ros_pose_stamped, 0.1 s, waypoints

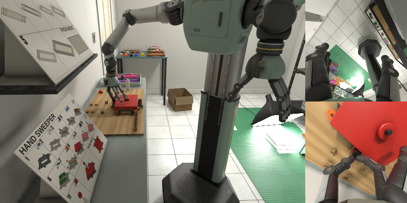R 332 -525 884, 0 0 -100, -8 100 0, 2, tips 0 -13 143, 23 101 130, 0 7 143, -23 101 131. L 455 359 1159, 0 0 -100, 0 -100 0, 126, tips 0 76 145, 23 -74 147, 0 -74 147, -23 -74 147. Base. Camera 1032 502 1400, -66 -63 -41, -69 72 0
right_pose: {position: {x: 0.3320, y: -0.5251, z: 0.8838}, orientation: {x: -0.041, y: 0.999, z: 0.001, w: 0.001}}
right_gripper: {position: 0.0016}
right_thumb: {thumb_x: 0.0000, thumb_y: -0.0126, thumb_z: 0.1431}
right_index: {index_x: 0.0230, index_y: 0.1010, index_z: 0.1303}
right_middle: {middle_x: 0.0000, middle_y: 0.0067, middle_z: 0.1431}
right_ring: {ring_x: -0.0230, ring_y: 0.1012, ring_z: 0.1305}
left_pose: {position: {x: 0.4547, y: 0.3590, z: 1.1587}, orientation: {x: 1.000, y: 0.000, z: -0.001, w: 0.000}}
left_gripper: {position: 0.1261}
left_thumb: {thumb_x: 0.0000, thumb_y: 0.0757, thumb_z: 0.1449}
left_index: {index_x: 0.0230, index_y: -0.0741, index_z: 0.1465}
left_middle: {middle_x: 0.0000, middle_y: -0.0741, middle_z: 0.1465}
left_ring: {ring_x: -0.0230, ring_y: -0.0741, ring_z: 0.1465}
base: {forward: 0.0000, left: 0.0000, turn_left: 0.000}

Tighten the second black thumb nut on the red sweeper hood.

right_pose: {position: {x: 0.3320, y: -0.5251, z: 0.8798}, orientation: {x: 0.151, y: 0.989, z: 0.001, w: 0.000}}
right_gripper: {position: 0.0137}
right_thumb: {thumb_x: 0.0000, thumb_y: -0.0162, thumb_z: 0.1448}
right_index: {index_x: 0.0230, index_y: 0.1028, index_z: 0.1292}
right_middle: {middle_x: 0.0000, middle_y: 0.0157, middle_z: 0.1471}
right_ring: {ring_x: -0.0230, ring_y: 0.1031, ring_z: 0.1286}
left_pose: {position: {x: 0.4548, y: 0.3592, z: 1.1594}, orientation: {x: 1.000, y: 0.000, z: -0.001, w: 0.000}}
base: {forward: 0.0000, left: 0.0004, turn_left: 0.001}
